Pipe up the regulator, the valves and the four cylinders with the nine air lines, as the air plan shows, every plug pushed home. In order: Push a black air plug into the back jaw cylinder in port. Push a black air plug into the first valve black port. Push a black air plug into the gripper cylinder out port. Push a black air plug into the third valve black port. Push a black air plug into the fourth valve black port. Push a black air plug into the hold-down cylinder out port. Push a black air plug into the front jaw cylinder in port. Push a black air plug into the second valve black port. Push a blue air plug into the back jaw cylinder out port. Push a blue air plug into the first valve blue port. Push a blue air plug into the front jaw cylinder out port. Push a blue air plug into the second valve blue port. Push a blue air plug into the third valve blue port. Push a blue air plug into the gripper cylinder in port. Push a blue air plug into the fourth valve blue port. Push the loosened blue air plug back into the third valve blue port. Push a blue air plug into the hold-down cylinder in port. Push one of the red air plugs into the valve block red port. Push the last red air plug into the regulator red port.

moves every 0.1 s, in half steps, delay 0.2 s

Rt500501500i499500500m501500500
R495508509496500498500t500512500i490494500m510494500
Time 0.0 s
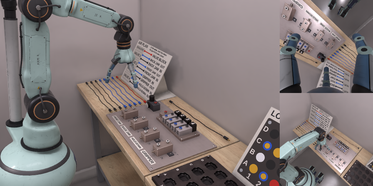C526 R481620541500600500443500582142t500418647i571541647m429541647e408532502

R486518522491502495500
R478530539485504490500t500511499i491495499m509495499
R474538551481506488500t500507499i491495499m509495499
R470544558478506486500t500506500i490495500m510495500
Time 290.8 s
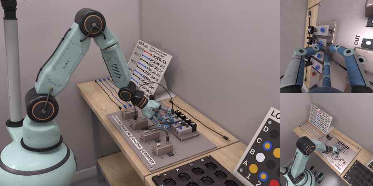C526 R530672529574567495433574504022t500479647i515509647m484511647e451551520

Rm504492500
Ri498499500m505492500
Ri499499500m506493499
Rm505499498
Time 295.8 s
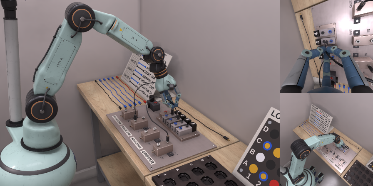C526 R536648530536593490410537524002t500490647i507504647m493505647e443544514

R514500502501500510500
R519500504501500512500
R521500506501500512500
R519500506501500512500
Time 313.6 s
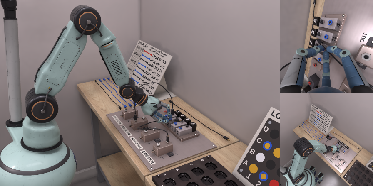C526 R527669533571570508431572493008t500482646i509504647m491504647e447547517

R489498493
R489498491
R487500491
R487500493
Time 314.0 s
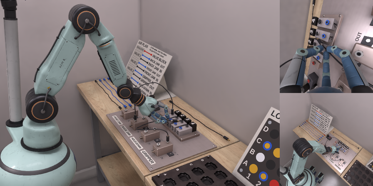C526 R525669532571570508431572493008t500482646i509504647m491504647e446546516

R491500495
R494500497
hold
hold
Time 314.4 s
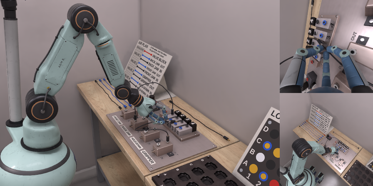C526 R523669531571570508431572493008t500482646i509504647m491504647e445546516

R500500500
hold
hold
R494502497
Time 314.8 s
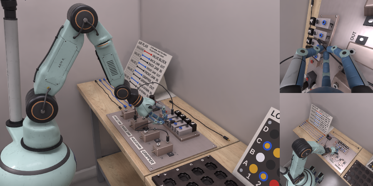C526 R523669531571570508431572493008t500482646i509504647m491504647e445546516

R489502493
R491500493
hold
hold
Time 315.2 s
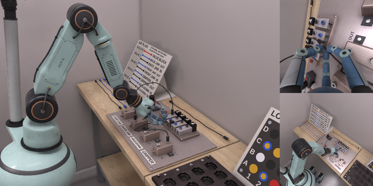C526 R522669530571570508431572493008t500482646i509504647m491504647e444545515

hold
Ri506505500m493504500
hold
Ri506504499m494504499
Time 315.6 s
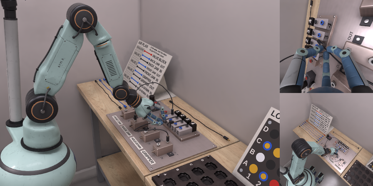C526 R521669530571570508431572493010t500482646i509505647m491505647e444545515

hold
hold
hold
hold
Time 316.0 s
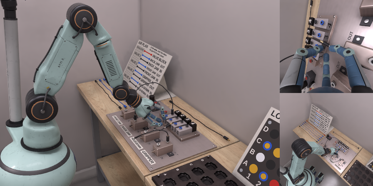C526 R521669530571570508431572493019t500482646i515509646m485508646e444545515

hold
hold
hold
hold
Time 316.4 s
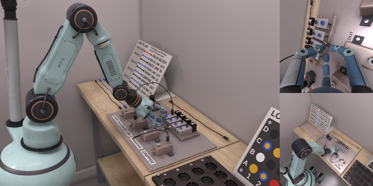C526 R521669530571570508431572493019t500482646i515509646m485509646e444545515

hold
hold
hold
hold
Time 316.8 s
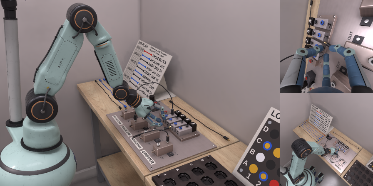C526 R521669530571570508431572493019t500482646i515509646m485509646e444545515

hold
hold
Rt500498500
Rt500486500
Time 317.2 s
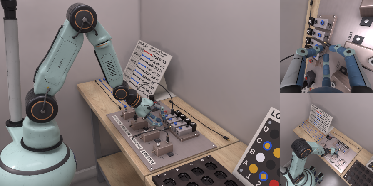C526 R521669530571570508431572493019t500482646i515509646m485509646e444545515

Rt500477504
Rt500477504
Rt500477502
Rt500476499
Rt500480499
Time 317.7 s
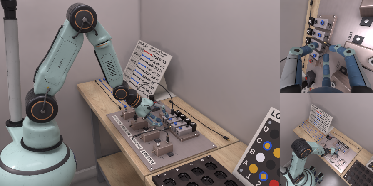C526 R521669530571570508431572493034t500459650i515509646m485509646e444545515

Rt500486499
Rt500492500
Rt500493500
Rt500494500
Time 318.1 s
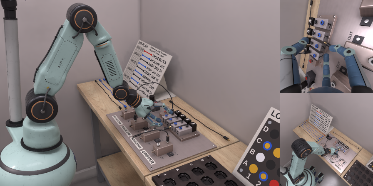C526 R521669530571570508431572493050t500436649i515509646m485509646e444545515

Rt500493499
Rt500493499
R500500500498500500500t500493499
R502500500494498503500t500494499
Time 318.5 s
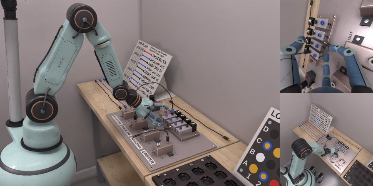C526 R521669530571570508431572493055t500428649i515509646m485509646e444545515

R502498502489494505500t500494499
R504496502483492508500t500494499
R506496501481488512500t500494498
R506496501483486514500t500495498
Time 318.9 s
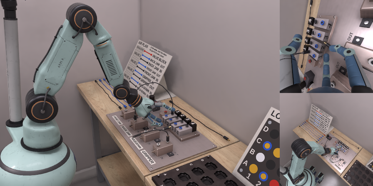C526 R522669530568573505428568484061t500419647i515509646m485509646e443545515

R506498499485486514500
R506500499488486515500
R506500501490486515500t500499500
R504500502494484515500
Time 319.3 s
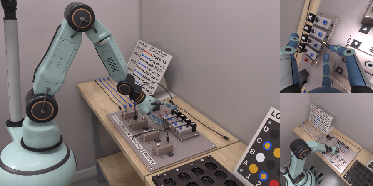C526 R523669530561579503425559471064t500414645i515509646m485509646e442544514

R504502502498482514500
R506504499499482512500
R504506498501482512500
R504508498505482511500
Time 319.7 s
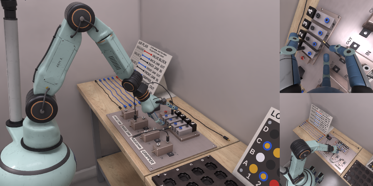C526 R524669530552585507423550460065t500414645i515509646m485509646e443544513

R504508500507482509500
R504510498509482507500
R502510498511480505500
R502510498512480501500
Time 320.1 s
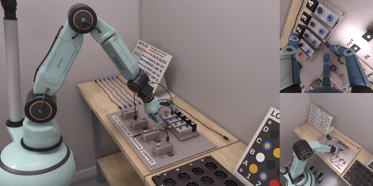C526 R524671530543589516425545451065t500414646i515509646m485509646e447546511

R502510498514482498500
R500510498512486499500
R500506498508490499500
R500504498504494498500
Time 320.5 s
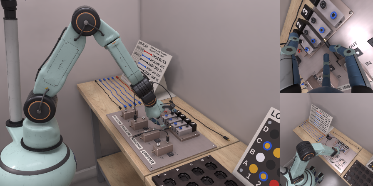C526 R524673530539587529432549446065t500414646i515509646m485509646e450548508

hold
hold
hold
hold
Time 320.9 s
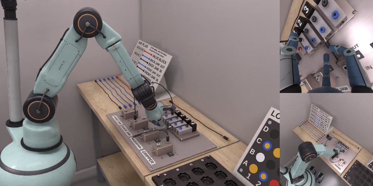C526 R524674530539586533435551444065t500414646i515509646m485509646e451548508

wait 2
R500504502
R500506502
R498510500
R498512500
R498514500
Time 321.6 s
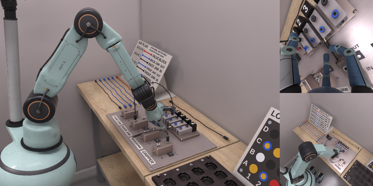C526 R524675530539586533435551444065t500414646i515509646m485509646e452549508

R500514500
R498514500
R498512500
R498512500
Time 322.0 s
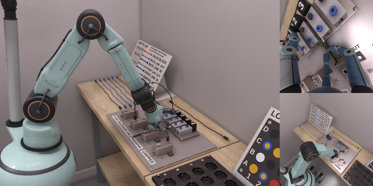C526 R524678530539586533435551444065t500414646i515509646m485509646e454550508

R500512500
R500510500
R500506500
R500504500500500502500
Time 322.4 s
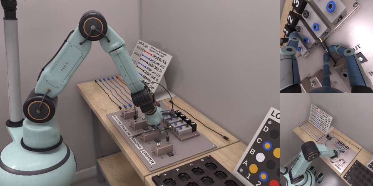C526 R524680530539586533435551444065t500414646i515509646m485509646e456551508

R500502500
Ri500501501m500501501
Ri499502502m501501502
Ri499503502m501502502
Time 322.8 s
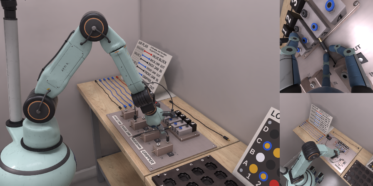C526 R524681530538586533434551444064t500414646i515508646m485508646e456552508

Ri499504502
Ri500505501m500504501
hold
Ri504502500m496502500
Ri507504500m493504500
Ri509504500m492504500
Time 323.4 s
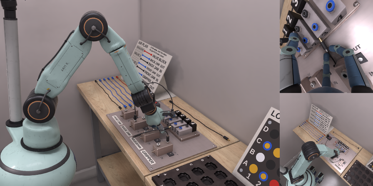C526 R524681530538586533434551444064t500414646i515508647m485508647e456551508

Ri510505501m490505501
Ri510506503m491506502
Ri506506504m493506504
hold
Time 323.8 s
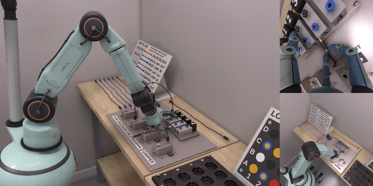C526 R524680530539586533434551444072t500414646i521510646m479510646e456552508

hold
Ri495499500m505499500
Ri492499500m508499500
Ri489499499m511499499
Ri489501499m511500499
